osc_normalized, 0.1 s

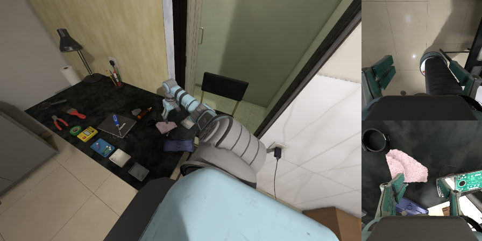R 380 -514 75, 0 0 -100, -45 -89 -1, 80. L 553 212 229, 0 0 -100, 0 -100 0, 120. Camera 59 -68 668, 33 -57 -75, -87 -50 0

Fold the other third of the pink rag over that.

[-0.014, -0.001, -0.059, -0.003, -0.002, -0.023, 0.33, 0.000, 0.000, 0.000, 0.000, 0.000, 0.000, -1.00]
